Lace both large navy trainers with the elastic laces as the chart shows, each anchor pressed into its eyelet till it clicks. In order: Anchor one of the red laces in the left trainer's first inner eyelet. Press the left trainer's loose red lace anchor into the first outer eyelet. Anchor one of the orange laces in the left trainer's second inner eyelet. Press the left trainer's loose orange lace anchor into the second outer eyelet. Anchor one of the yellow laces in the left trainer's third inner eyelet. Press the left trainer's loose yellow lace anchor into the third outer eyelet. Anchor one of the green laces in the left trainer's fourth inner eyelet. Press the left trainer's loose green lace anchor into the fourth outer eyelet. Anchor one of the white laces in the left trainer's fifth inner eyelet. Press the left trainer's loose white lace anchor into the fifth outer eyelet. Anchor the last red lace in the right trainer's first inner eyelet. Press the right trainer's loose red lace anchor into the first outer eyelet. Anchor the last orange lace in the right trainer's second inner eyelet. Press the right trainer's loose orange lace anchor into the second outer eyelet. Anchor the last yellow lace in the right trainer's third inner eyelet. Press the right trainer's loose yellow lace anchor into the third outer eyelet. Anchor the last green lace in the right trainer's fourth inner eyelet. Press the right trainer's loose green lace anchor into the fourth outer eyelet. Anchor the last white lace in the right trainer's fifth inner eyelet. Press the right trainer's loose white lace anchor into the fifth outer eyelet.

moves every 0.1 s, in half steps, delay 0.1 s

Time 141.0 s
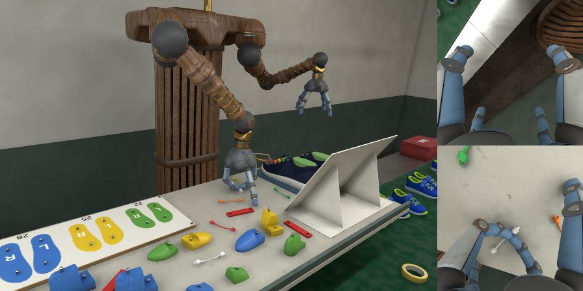C518 R526639542500600500407500463000t500492663i634500667m500508663r366500667e462499499 L639585703500600500421500438196t500610679i610500679m500390679r390500679e580555778

Ri492500505r508500505
R497500499i492500505m500494496
R497492499t500503498m500495497e507490503
R497482502
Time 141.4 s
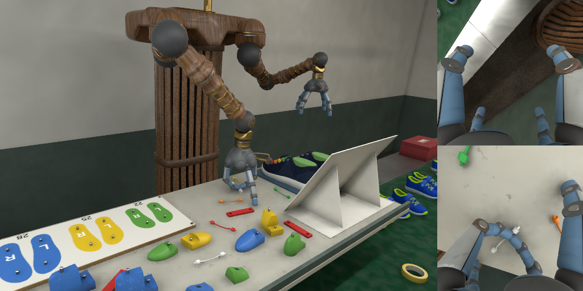C518 R526639542500600500407500463000t500492663i631500669m500508663r369500669e462498499 L639585703500600500421500438196t500610679i610500679m500390679r390500679e580556778

R496468505i497500502r503500502
R495456508i501500500r499500500
R492458510i502500499m500496497r498500499
R492468510i503500498r497500498
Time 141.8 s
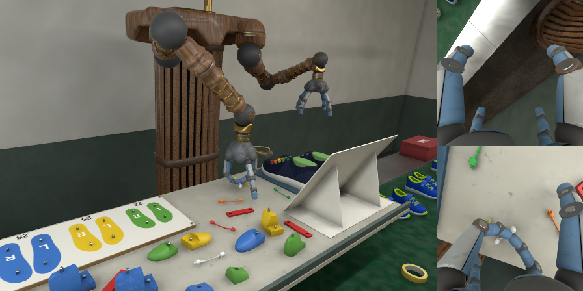C518 R526631543500600500407500463000t500492663i627500671m500508663r373500671e461493499 L639585703500600500421500438196t500610679i610500679m500390679r390500679e580556778

R495484503r497500498
Ri503500498
R497500499r498500499
hold
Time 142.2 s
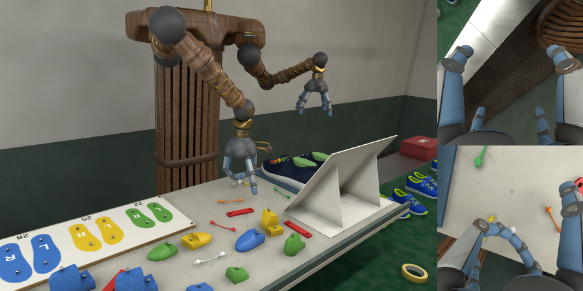C518 R525628544500600500407500463000t500492663i630500670m500508663r370500669e460489500 L639585703500600500421500438196t500610679i610500679m500390679r390500679e580556778

hold
hold
hold
R497486502
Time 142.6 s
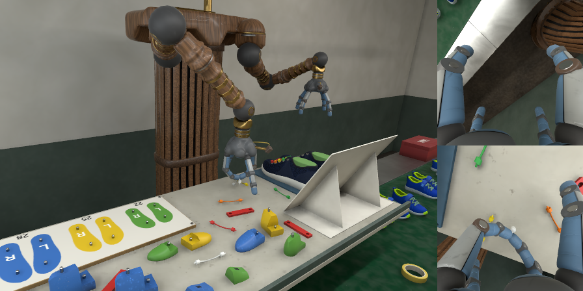C518 R525628544500600500407500463000t500492663i631500669m500508663r369500669e460489500 L639585703500600500421500438196t500610679i610500679m500390679r390500679e580556778

R497474507499502498500
R501462509497514499500
R506458513496526498500e488494500
R514464512493542497500e486518492
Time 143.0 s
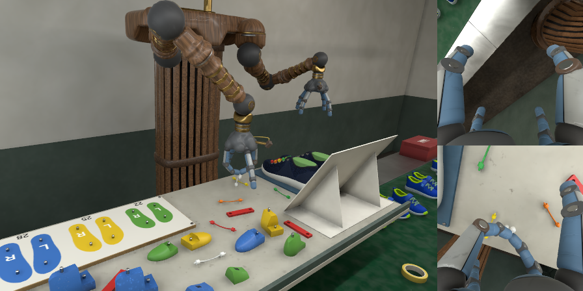C518 R526622545501600498405500470000t500492663i631500669m500508663r369500669e459486501 L639585703500600500421500438196t500610679i610500679m500390679r390500679e580556778

R519474508490558495500
R521480508490564495500
R524482509488564496500
R524482509488564496500
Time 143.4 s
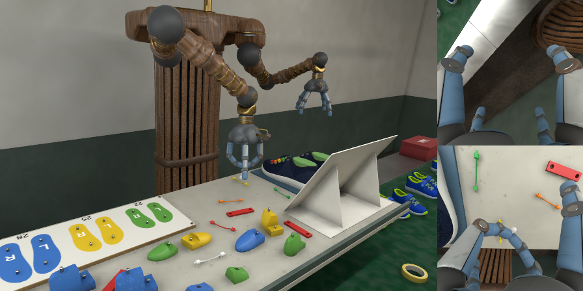C518 R530616547502600491401503512000t500492663i631500669m500508663r369500669e459489500 L639585703500600500421500438196t500610679i610500679m500390679r390500679e580555778

R524480509487564494500
R523480507487566494500e547506509
R524480509489566493500e552504513
R524480509490564495500
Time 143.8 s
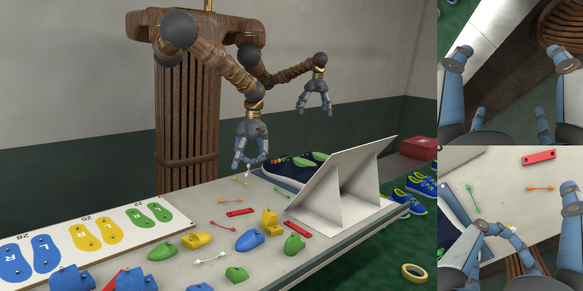C518 R536612548499598481419510558000t500492663i631500669m500508663r369500669e468492501 L639585703500600500421500438196t500610679i610500679m500390679r390500679e580555778

R524480509488564496500
R524482509487564494500
R526482508489564493500e549506515
R525480506487564489500
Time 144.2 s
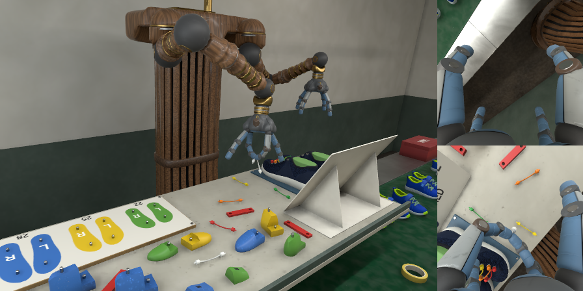C518 R541609550493597475451518585000t500492663i631500669m500508663r369500669e478494503 L639585703500600500421500438196t500610679i610500679m500390679r390500679e580556778

R523478507484562484500
R524480509481560481500
R524480509480558479500e544498518
R524480509480558479500e545494520
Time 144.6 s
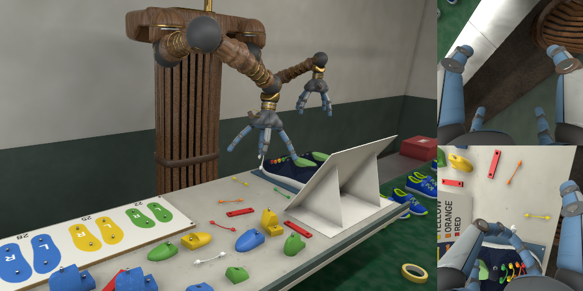C518 R548604551490594467505533594000t500492663i631500669m500508663r369500669e486494506 L639585703500600500421500438196t500610679i610500679m500390679r390500679e580555778

R527478510480560479500e549498524
R527478510480560479500e550498526
R526478508479558477500e551484530
R526478508479558477500e549482531
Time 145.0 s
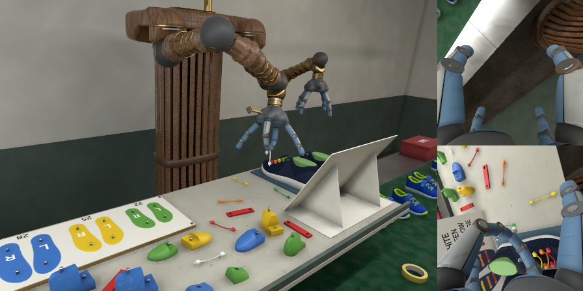C518 R554599553488590459551541576000t500492663i631500669m500508663r369500669e496493511 L639585703500600500421500438196t500610679i610500679m500390679r390500679e580555778

R527478510480560479500e549496531
R527480510480558479500e549506531
R530482510482556478500e546510530
R539486511485552479500e544510530
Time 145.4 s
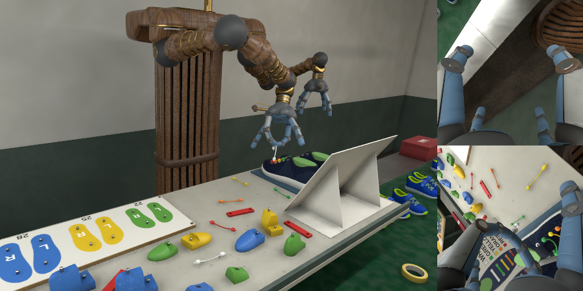C518 R561595554483586452584539539000t500492663i631500669m500508663r369500669e507492518 L639585703500600500421500438196t500610679i610500679m500390679r390500679e580555778

R548492511489546481500e541512529
R550500510503538486500
R548506506521528492500
R533512501537520496500
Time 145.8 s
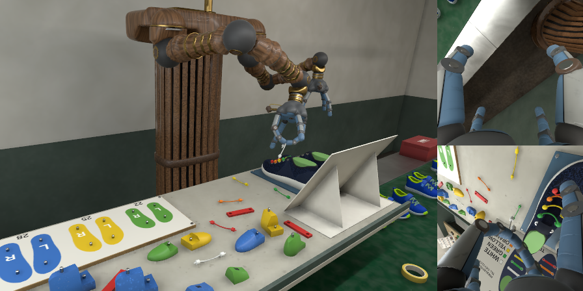C518 R572594557477587457595529508000t500492663i631500669m500508663r369500669e514495523 L639585703500600500421500438196t500610679i610500679m500390679r390500679e580556778

R519518500543516498500
R509526504532510499500
R507532512518504499500e501534497
R513532522501498497500e524518516
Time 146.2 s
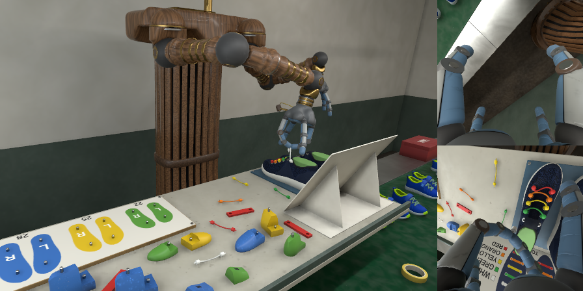C518 R576599558474595483596527504000t500492663i631500669m500508663r369500669e509504517 L639584702500600500421500438196t500610679i610500679m500390679r390500679e580556778

R517526527487496498500e543506533
R518516529476494498500
R518508526468490498500
R518504526467490496500
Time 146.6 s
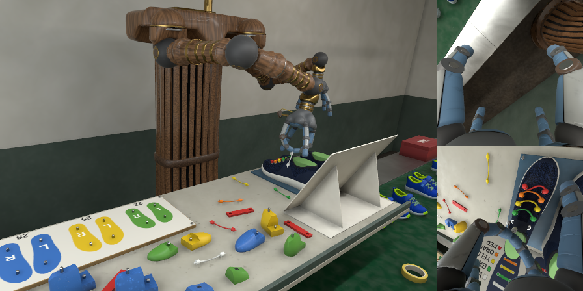C518 R581604564475592471596527504000t500492663i631500669m500508663r369500669e517506523 L639585703500600500421500438196t500610679i610500679m500390679r390500679e580556778

R515504526470492497500
R510504520476492498500
R506502513485494498500
R501500506
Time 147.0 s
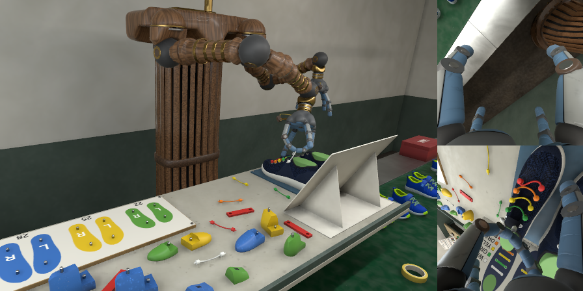C518 R585605568479585452596527505000t500492663i631500669m500508663r369500669e528505535 L639585703500600500421500438196t500610679i610500679m500390679r390500679e580555778

hold
R497498499500500500500
hold
hold
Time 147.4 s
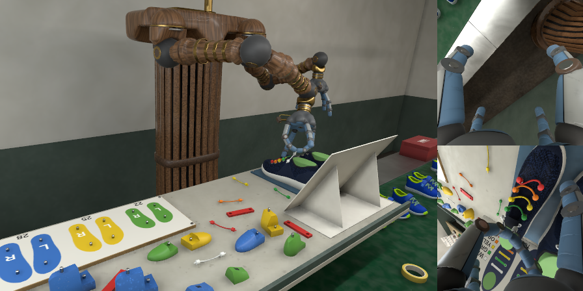C518 R585605568479584450596527505000t500492663i631500669m500508663r369500669e530505536 L639585703500600500421500438196t500610679i610500679m500390679r390500679e580555778

R497498502
hold
hold
R496498500
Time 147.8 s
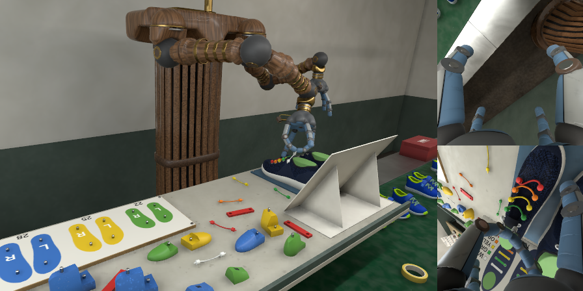C518 R585605568479584450596527505000t500492663i631500669m500508663r369500669e530505537 L639585703500600500421500438196t500610679i610500679m500390679r390500679e580555778

hold
hold
hold
R496502500
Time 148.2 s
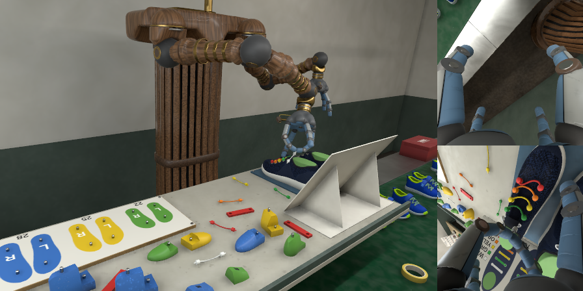C518 R585605568479584450596527505000t500492663i631500669m500508663r369500669e530505537 L639585703500600500421500438196t500610679i610500679m500390679r390500679e580555778

R496504498
R496504498
R497504499
R497504502
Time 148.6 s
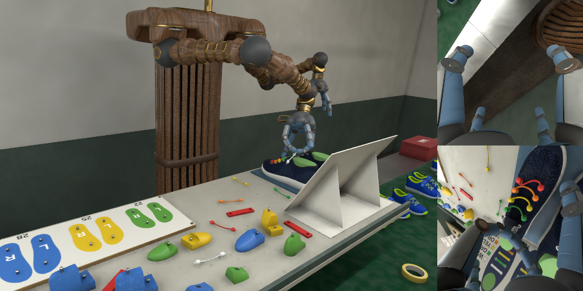C518 R585606568479584450596527505000t500492663i631500669m500508663r369500669e530505536 L639585703500600500421500438196t500610679i610500679m500390679r390500679e580555778

R497502502
R498502504
R501502506
R502502508
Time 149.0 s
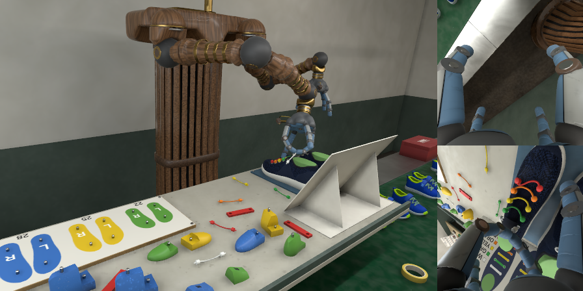C518 R585607568479584450596527505000t500492663i631500669m500508663r369500669e530506537 L639585703500600500421500438196t500610679i610500679m500390679r390500679e580555778

R502502508
R501502506
R500502504e509500511
R499502503t500502498
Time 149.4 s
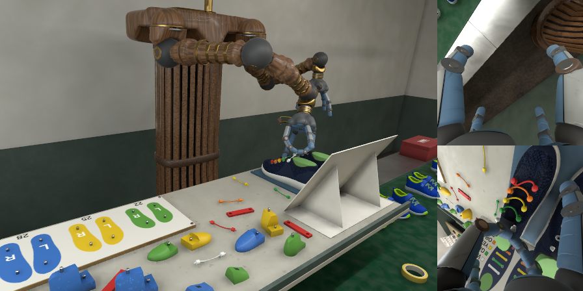C518 R586608570479584450596527505000t500493663i631500669m500508663r369500669e531507538 L639585703500600500421500438196t500610679i610500679m500390679r390500679e580555778

hold
R496500500
R493498497
hold
